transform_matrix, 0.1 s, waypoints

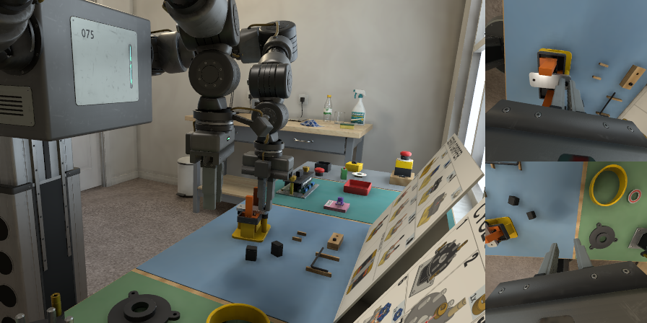R 440 -138 160, 0 0 -100, 11 -99 0, 30. L 481 94 76, 0 0 -100, 100 -10 0, 7. Base. Camera 654 -676 361, -28 93 -23, 95 30 4
right matrix: 0.994 0.113 -0.002 0.440 0.113 -0.994 -0.001 -0.138 -0.002 0.000 -1.000 0.160; gripper: 0.030
left matrix: 0.098 0.995 -0.003 0.481 0.995 -0.098 -0.001 0.094 -0.002 -0.002 -1.000 0.076; gripper: 0.007
base: 0.000 0.000 0.000

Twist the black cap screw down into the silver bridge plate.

right matrix: 0.994 0.112 0.000 0.440 0.112 -0.994 -0.002 -0.138 0.000 0.002 -1.000 0.160
left matrix: 0.193 0.981 -0.002 0.481 0.981 -0.193 -0.002 0.094 -0.002 -0.001 -1.000 0.074; gripper: 0.000
base: 0.001 0.000 -0.001
